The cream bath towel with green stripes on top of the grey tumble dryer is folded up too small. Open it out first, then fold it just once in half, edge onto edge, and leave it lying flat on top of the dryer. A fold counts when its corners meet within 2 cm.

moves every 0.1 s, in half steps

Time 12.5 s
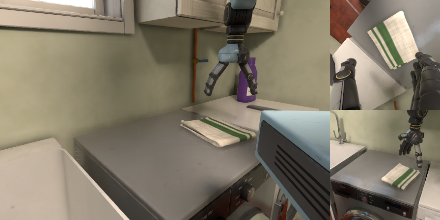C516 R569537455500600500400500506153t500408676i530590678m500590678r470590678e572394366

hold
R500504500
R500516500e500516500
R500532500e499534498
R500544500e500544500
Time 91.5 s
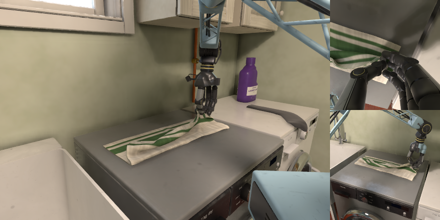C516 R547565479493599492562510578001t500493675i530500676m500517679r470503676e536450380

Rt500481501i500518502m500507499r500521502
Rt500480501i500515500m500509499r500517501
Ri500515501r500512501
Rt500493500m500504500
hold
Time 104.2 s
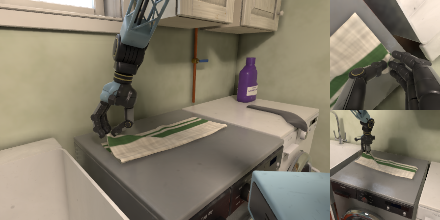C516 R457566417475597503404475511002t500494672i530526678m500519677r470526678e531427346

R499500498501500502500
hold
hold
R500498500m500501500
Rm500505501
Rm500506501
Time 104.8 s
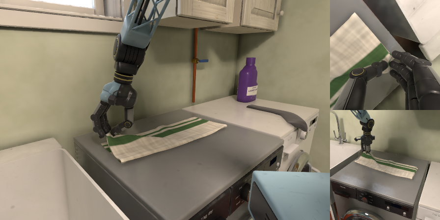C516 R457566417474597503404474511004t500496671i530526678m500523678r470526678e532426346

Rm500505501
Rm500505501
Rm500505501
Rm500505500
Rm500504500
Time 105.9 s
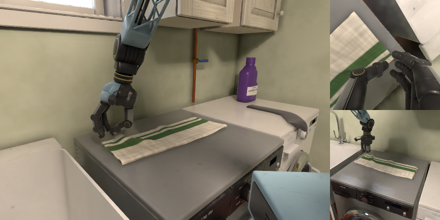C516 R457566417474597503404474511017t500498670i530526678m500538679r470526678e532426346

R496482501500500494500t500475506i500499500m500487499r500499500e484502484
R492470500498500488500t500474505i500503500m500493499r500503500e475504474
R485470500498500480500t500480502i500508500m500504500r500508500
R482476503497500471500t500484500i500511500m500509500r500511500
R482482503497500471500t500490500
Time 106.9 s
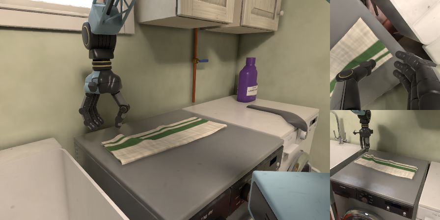C516 R453558418500600500401500511049t500463676i530536678m500535678r470535678e518434339

R511502509500480500500
R522506516500460500500
R531510524499446498500
R532512523501438497500
R532512523501436497500e522494523
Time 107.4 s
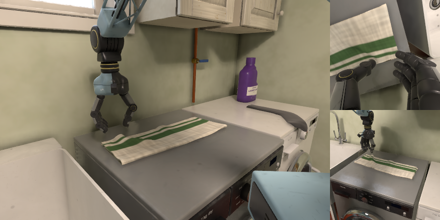C516 R459561423502600501406502467049t500463676i530536678m500535678r470536678e522433345

R534510523501436497500e522494523
R532510523501436497500e525494526
R535510525501436497500e527496527
R533510525501438497500e527496527
R532512521501442497500e527498525
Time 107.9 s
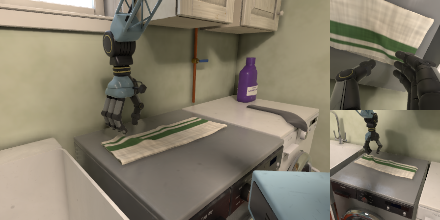C516 R468563429503600504440505420049t500463676i530536678m500535678r470536678e529432352

R524520518501452497500e520502523
R519528513500466500500e510506520
R509532503500482500500
R501532496
R497526490
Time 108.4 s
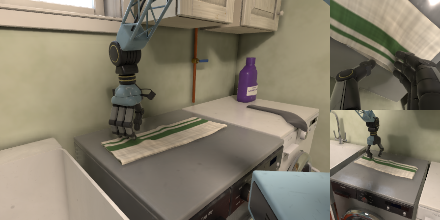C516 R471571431502600505459505409049t500463676i530536678m500535678r470536678e531434357

R498520492
R498510494
R499504498
hold
R500500500
R500496500t500498500i500501500m500502500r500502500
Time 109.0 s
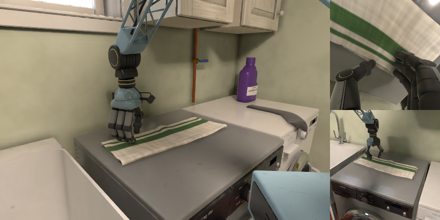C516 R471573430502600505459505409049t500463676i530536678m500535678r470535678e530435357

R503476497t500495500i500505500m500506500r500506500
R510452491500502500500t500491500i500509500m500509500r500510500
R523434474500506500500t500489500i500511500m500511500r500511500
R539426456498508501500t500488500i500511500m500511500r500511500
R551422442496512501500t500488500i500511500m500511500r500510500
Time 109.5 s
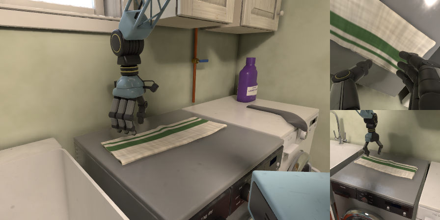C516 R475560425502600504456505411071t500452676i530547678m500547678r470547678e537425350

R559422433496514501500t500488500i500511500m500511500r500511500
R562422430496514501500t500488500i500511500m500511500r500510500e563436426
R563422428496514501500
R562424430496516499500
R559428433496514499500
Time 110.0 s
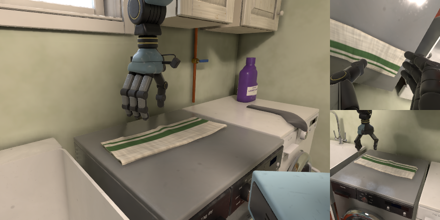C516 R492540407500600502444502417099t500438676i530560678m500560678r470560678e556409332

R551436442496512499500
R542448453496510499500
R524472476497506499500
hold
hold
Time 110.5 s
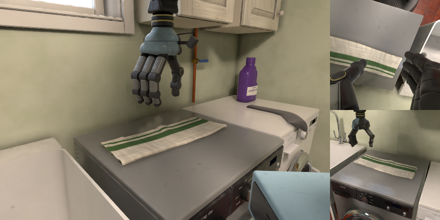C516 R501529397500600500438500421100t500437676i530560678m500560678r470560678e567402321

hold
R502498499
hold
hold
hold
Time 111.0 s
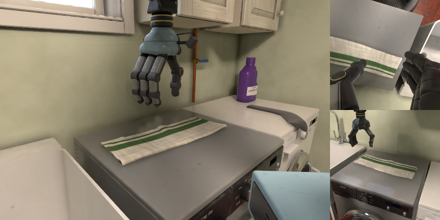C516 R501529397500600500438500421100t500437676i530560678m500560678r470560678e567403322

hold
hold
hold
hold
hold
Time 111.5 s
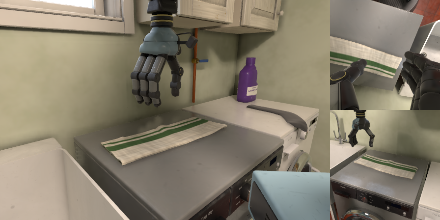C516 R501529397500600500438500421100t500437676i530560678m500560678r470560678e567403322

done
